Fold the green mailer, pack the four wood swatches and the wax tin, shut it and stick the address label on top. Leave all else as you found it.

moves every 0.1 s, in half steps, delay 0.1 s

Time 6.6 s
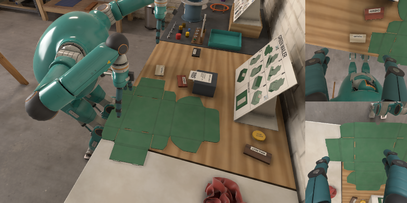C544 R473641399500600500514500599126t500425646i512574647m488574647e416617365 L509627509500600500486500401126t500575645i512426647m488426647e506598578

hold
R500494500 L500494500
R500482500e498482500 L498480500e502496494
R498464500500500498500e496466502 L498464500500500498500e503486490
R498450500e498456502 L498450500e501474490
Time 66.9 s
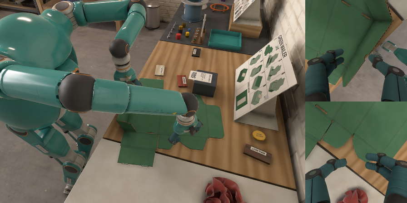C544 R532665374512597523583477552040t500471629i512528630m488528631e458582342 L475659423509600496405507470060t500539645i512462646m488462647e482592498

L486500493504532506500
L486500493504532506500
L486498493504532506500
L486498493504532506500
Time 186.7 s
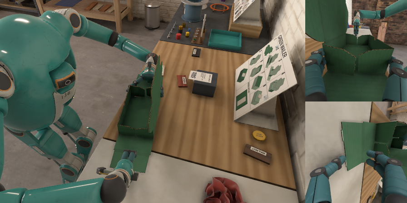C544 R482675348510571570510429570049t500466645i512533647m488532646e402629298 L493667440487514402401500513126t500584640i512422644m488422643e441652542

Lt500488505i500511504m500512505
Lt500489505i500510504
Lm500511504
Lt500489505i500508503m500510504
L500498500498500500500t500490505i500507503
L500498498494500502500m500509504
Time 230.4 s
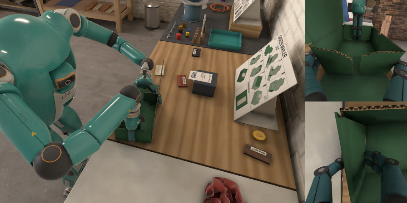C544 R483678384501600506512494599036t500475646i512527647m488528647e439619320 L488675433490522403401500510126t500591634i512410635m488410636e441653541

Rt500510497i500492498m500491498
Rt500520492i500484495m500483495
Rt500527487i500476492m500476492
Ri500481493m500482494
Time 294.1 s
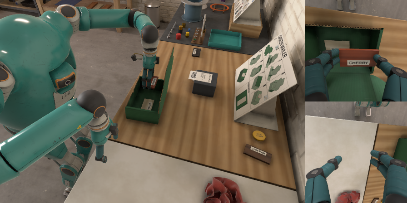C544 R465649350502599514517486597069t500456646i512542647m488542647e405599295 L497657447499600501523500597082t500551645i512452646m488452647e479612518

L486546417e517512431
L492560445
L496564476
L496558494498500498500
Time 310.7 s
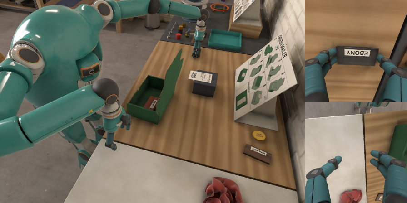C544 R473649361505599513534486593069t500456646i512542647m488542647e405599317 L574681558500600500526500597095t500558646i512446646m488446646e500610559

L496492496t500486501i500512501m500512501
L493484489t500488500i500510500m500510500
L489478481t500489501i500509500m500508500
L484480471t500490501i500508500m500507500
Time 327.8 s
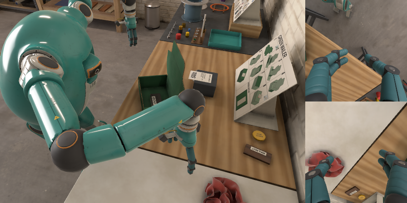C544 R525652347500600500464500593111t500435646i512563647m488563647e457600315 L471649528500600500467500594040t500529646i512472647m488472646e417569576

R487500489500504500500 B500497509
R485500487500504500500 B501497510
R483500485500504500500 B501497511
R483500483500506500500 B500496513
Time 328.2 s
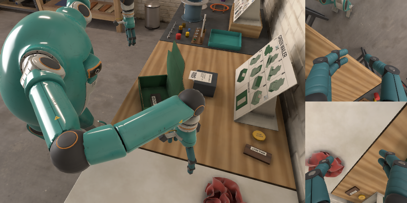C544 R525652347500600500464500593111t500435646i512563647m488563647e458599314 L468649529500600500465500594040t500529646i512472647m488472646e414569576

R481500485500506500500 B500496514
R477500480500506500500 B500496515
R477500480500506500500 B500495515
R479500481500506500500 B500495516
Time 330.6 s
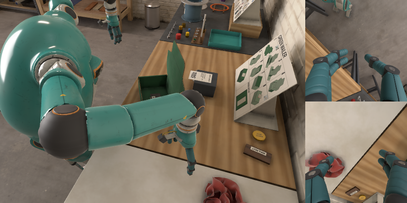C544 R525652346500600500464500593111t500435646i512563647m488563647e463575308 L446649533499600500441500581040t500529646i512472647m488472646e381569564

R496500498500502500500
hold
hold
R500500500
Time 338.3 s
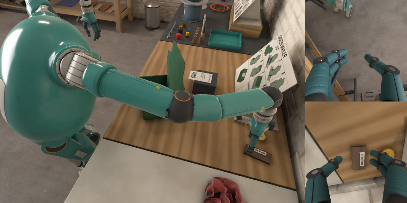C544 R598670369509599495550500587067t500457645i512541646m488541646e520606355 L412649542499600500420500559040t500529646i512472647m488472646e341569552

R514518501500500502500
R518528499502500504500
R516536501504500504500t500501500i500499500m500499500
R510534503502500502500
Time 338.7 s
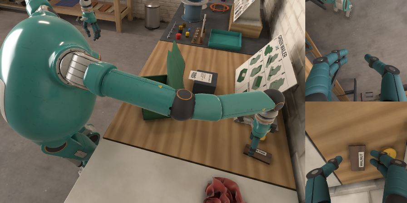C544 R600673369507600496550500586067t500457645i512542646m488542646e522609361 L412649542499600500420500559040t500529646i512472647m488472646e341569552

R504528502
R502518502
R500512502
hold
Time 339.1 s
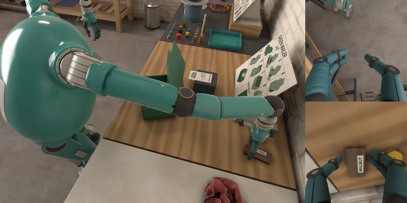C544 R602680370506600497550499587066t500458645i512541646m488541646e524613367 L412649542499600500420500559040t500529646i512472647m488472646e341569552

R500502500
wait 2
Rt500505500i500495500m500495500
hold
Rt500505500m500495500
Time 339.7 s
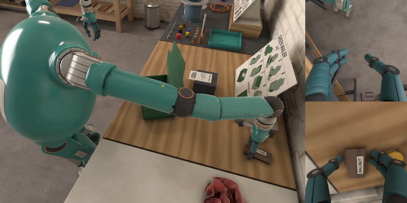C544 R602680370506600497550499587062t500460645i512540646m488539646e524613367 L412649542499600500420500559040t500529646i512472647m488472646e341569552

Rt500505500i500495500m500495500
Rt500505500i500495500m500495500
Rt500505500i500495500m500495500
Rt500505500i500495500m500495500
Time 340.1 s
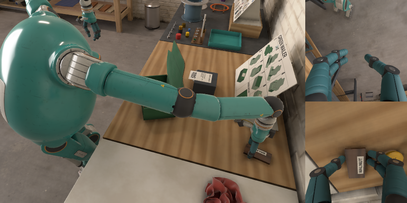C544 R602680370506600497550499586052t500466645i512535646m488533646e524613367 L412649542499600500420500559040t500529646i512472647m488472646e341569552

Rt500505500i500495500m500495500
Rt500499500i500495500m500501500
Rt500501500i500500501m500499500
Rt500505499i500498500m500497499
Rt500509498i500496499m500494499
Rt500510498i500494499m500493499
Ri500493499m500493499
Rt500509498m500492499
hold
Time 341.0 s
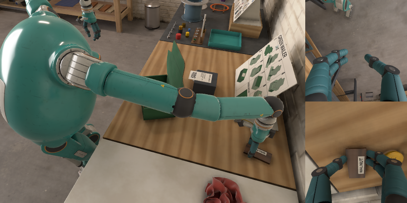C544 R602680370506600497550499586045t500469645i512532646m488531647e524613367 L412649542499600500420500559040t500529646i512472647m488472646e341569552

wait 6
R496494498t500508498i500494499m500494499
R490488497t500507498
R480482499500502500500t500506499i500495499
R468484498500506500500t500504500i500496500m500495500
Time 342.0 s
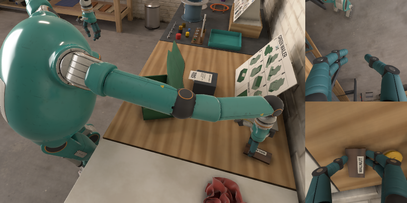C544 R601679370506600497550500587038t500474644i512529646m488528646e523612364 L412649542499600500420500559040t500529646i512472647m488472646e341569552

R450488497500512500500t500503500i500497500m500497500e469468426
R434492496500514502500t500500502i500499501m500499501
R430496497502514502500t500502502i500497501m500497501
R438498500502514500500i500496501m500496501
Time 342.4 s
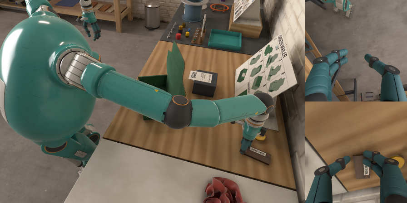C544 R591676369506600495556500583030t500477644i512525646m488524646e517606349 L412649542499600500420500559040t500529646i512472647m488472646e341569552

R444498498502514500500t500505500m500495500
R444498496502512502500t500506500i500495500m500494500
R440498500500512502500t500506500i500494500m500494500
R438498502500512502500t500505500i500494500m500495500
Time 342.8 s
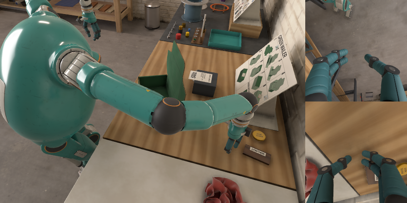C544 R578676369506600496564500577022t500481646i512521647m488519647e510598339 L412649542499600500420500559040t500529646i512472647m488472646e341569552

R440498504502512500500t500506500i500494500m500494500
R444498504502512500500t500506500i500494500m500494500
R443496508500514502500t500506500i500494500m500494500
R443494510500516502500t500506500i500494500m500494500
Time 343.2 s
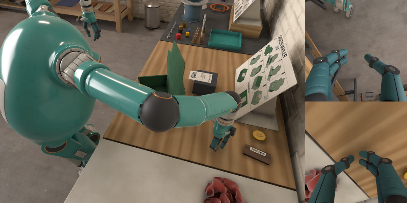C544 R565675370506600495571499570008t500488646i512514647m488513647e504588334 L412649542499600500420500559040t500529646i512472647m488472646e341569552

R445494508500516502500t500505500i500494500m500494500
R450496503500514500500i500494500m500495500
R468498500500510500500t500502499i500498499m500498499
Rt500505498i500496498m500496498
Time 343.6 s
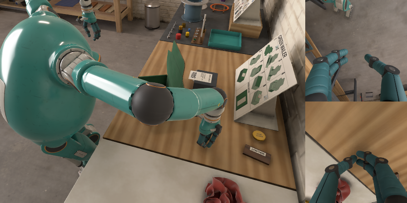C544 R553674371505600494579500562000t500494646i512508647m488506647e500580333 L412649542499600500420500559040t500529646i512472647m488472646e341569552

Ri500496498m500496498
Rt500506497m500495498
hold
Rt500504498
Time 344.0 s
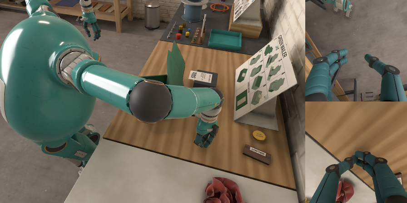C544 R551674371505600494580500560000t500497645i512505646m488505646e499579333 L412649542499600500420500559040t500529646i512472647m488472646e341569552

Rt500499501i500502501m500501501
Rt500476507i500520506m500520506
Rt500437502i500557503m500557503
Rt500414486i500580490m500585488
Rt500429478i500570482m500570483
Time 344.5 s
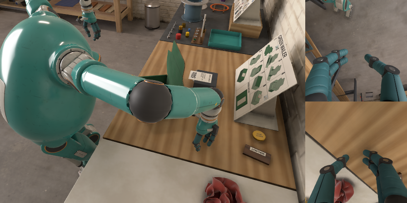C544 R551674371505600494580500560062t500458652i512538653m488537653e499579333 L412649542499600500420500559040t500529646i512472647m488472646e341569552

Rt500457477m500543482
Rt500481487i500522487m500519488
Rt500492493i500513490m500513490
hold
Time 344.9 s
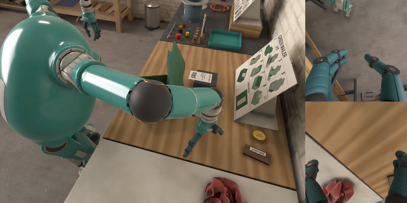C544 R551674372505600494580500560126t500402630i512596634m488596634e499579333 L412649542499600500420500559040t500529646i512472647m488472646e341569552

Rt500496496
R502498500500496500500t500499498
R506496498502490502500t500499499i500503498
R512492499502484502500
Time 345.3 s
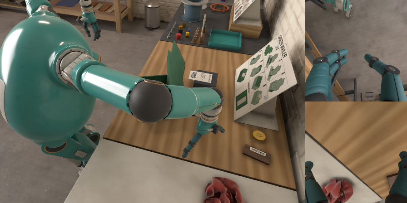C544 R552674372504600495578500562126t500398626i512599631m488602629e499579333 L412649542499600500420500559040t500529646i512472647m488472646e341569552

R518490499500478502500
R522490499500472502500
R526490500502466502500
R528488498502464502500
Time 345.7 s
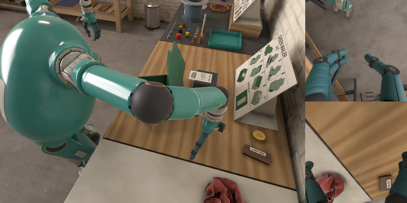C544 R556672371504600496566501575126t500398626i512603628m488602629e500581333 L412649542499600500420500559040t500529646i512472647m488472646e341569552

R530488498500462502500
R528488498500464502500
R526490498502464502500
R528492498502464502500
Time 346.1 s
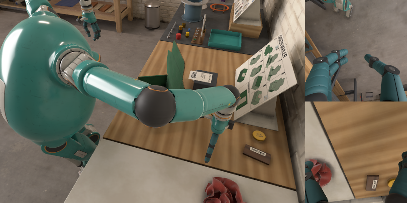C544 R562669371503600498543501590126t500398626i512603628m488602629e502584334 L412649542499600500420500559040t500529646i512472647m488472646e341569552

R530494498500462502500
R530496500500462502500
R528498500502464502500
R530498500502464502500
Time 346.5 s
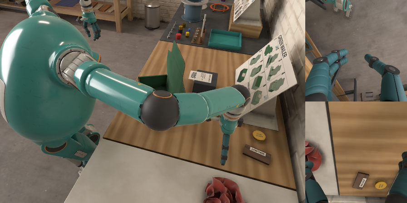C544 R568668371501600499516500599126t500398626i512603628m488602629e505589335 L412649542499600500420500559040t500529646i512472647m488472646e341569552

R532496500500464502500
R532500502500464500500
R532502504500462500500
R532506504500462500500e520522523
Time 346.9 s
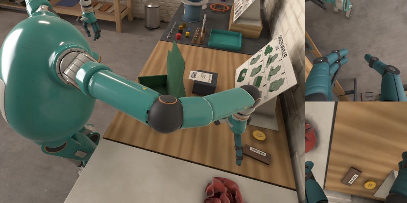C544 R575668371500600500489500599126t500398626i512603628m488602629e508595338 L412649542499600500420500559040t500529646i512472647m488472646e341569552

R534506504500464500500
R536506504500464498500
R534512504498462500500
R532510504498462500500
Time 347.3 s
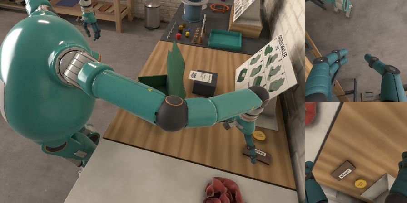C544 R582669372500600501462499592126t500398626i512603628m488602629e513600343 L412649542499600500420499559040t500529646i512472647m488472646e341569552

R532512504500464498500
R532514502500464498500
R532516500500464500500
R532518502500462500500
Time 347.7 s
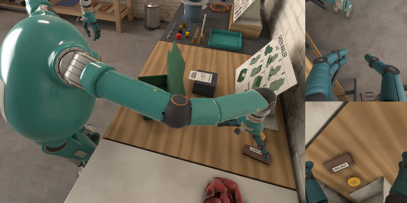C544 R589672372499600500438499578126t500398626i512603628m488602629e517606350 L412649542499600500420500559040t500529646i512472647m488472646e341569552

R532518500500462498500
R530522496498466498500
R529528492498470498500
R522536493500474500500
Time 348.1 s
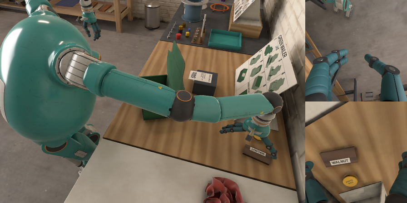C544 R596676372500600500419500559126t500398626i512603628m488602629e522610360 L412649542499600500420500559040t500529646i512472647m488472646e341569552

R512538499500484500500
R504532502498492498500
R502524500
R502514498500500500500
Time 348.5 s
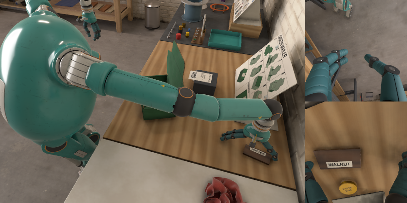C544 R598684372500600500413500550126t500398626i512603628m488602629e524614369 L412649542499600500420500559040t500529646i512472647m488472646e341569552

hold
hold
hold
hold
R494500504
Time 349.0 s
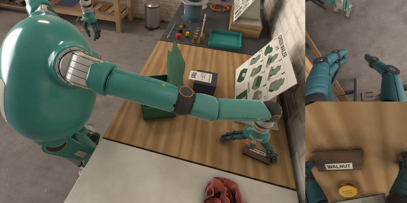C544 R598685372500600500413500550126t500398626i512603628m488602629e524615371 L412649542499600500420500559040t500529646i512472647m488472646e341569552

R485500507
R480500507
R477500509
R477500511
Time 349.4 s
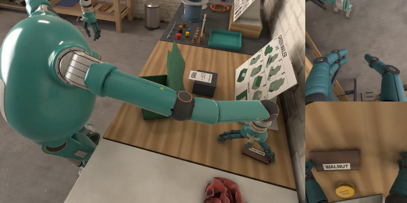C544 R596685373500600500413500550126t500398626i512603628m488602629e522615364 L412649542499600500420500559040t500529646i512472647m488472646e341569552

R479500511
R479500511
R477500513
R477500513
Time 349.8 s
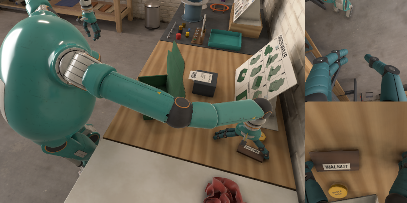C544 R591685375500600500414500550126t500398626i512603628m488602629e519614357 L412649542499600500420500559040t500529646i512472647m488472646e341569552

R481498513
R491492507
R504484500t500504504i500495503m500495503
R515476493t500505505i500494504m500494504
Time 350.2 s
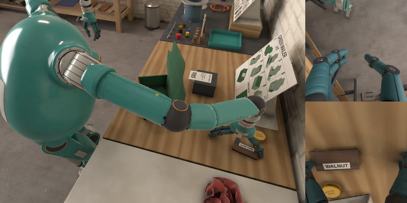C544 R587684377500600500413500550126t500398626i512603628m488602629e518613353 L412649542499600500420500559040t500529646i512472647m488472646e341569552

R523470487t500509508i500490506m500490506
R529472482t500513510i500487508m500487508
R533480480t500513510i500488508m500488508
R529488484t500513509i500489508m500489508
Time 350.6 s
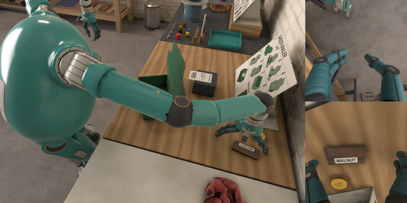C544 R592678375500600500414500550126t500407633i512592635m488592635e520611356 L412649542499600500420500559040t500529646i512472647m488472646e341569552

R523492487t500512508i500488508m500488508
R515498493i500491505m500491505
R504500498t500504502i500496502m500496502
Ri500496502m500496502
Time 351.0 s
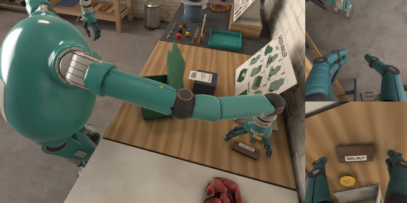C544 R597677372499600500414499550126t500421644i512579644m488579644e523611364 L412649542499600500420500559040t500529646i512472647m488472646e341569552

Rt500506501i500496502m500496502
Rt500507501
Rt500502501i500496501m500496501
Rt500502501i500495501m500494501
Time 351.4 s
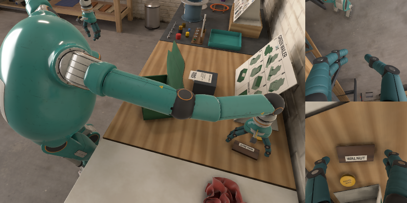C544 R597677372500600500414500550126t500427645i512575646m488575646e523611364 L412649542499600500420500559040t500529646i512472647m488472646e341569552

Rt500503502i500496502m500496502
Rt500510503i500493502m500494502
Rt500501500i500498500m500499500
Rt500505501i500495501m500495501
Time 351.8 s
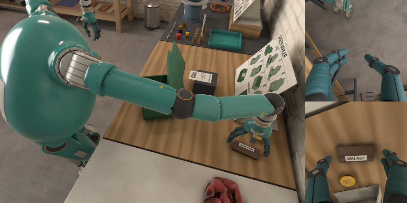C544 R597677372500600500414500550121t500431647i512570648m488569648e523611364 L412649542499600500420500559040t500529646i512472647m488472646e341569552

Rt500510502i500491502m500491502
Rt500499499i500501499m500501499
Rt500494497i500504498m500504498
Rt500491497
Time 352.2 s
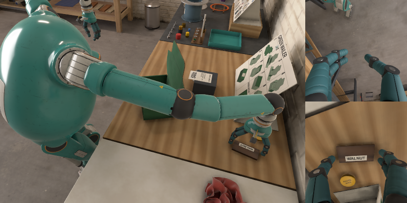C544 R597677372500600500414500550107t500439648i512563649m488563649e523611364 L412649542499600500420500559040t500529646i512472647m488472646e341569552

R500502500
hold
hold
hold
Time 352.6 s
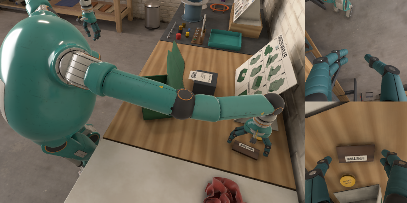C544 R597677372500600500414500550122t500430645i512569647m488569647e523612364 L412649542499600500420500559040t500529646i512472647m488472646e341569552

hold
R500510500t500501500i500499500m500499500
R500520500t500502500m500499500
R500520498t500505501i500497501m500497501
R500514498t500501500i500499500m500501500
